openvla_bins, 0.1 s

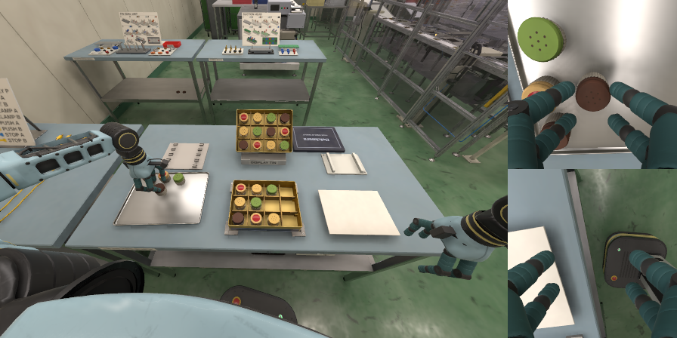R 425 204 422, 0 64 77, -17 75 -63, 70, tips 19 -43 131, 19 43 131, -19 43 131, -19 -43 131. L -365 55 630, 0 65 76, -2 76 -65, 32, tips 18 24 131, 19 -24 131, -19 -24 131, -19 24 131. Base. Head 15 50. Camera 1427, 0 -64 -77

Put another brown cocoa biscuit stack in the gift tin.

128 128 128 128 128 128 158 128 128 128 128 128 128 128 128 128 128 128 128 128 130 130 128 128 128 75 128 128 128 128 128 128 128 128 128 128 128 128 128 128 128 128 128
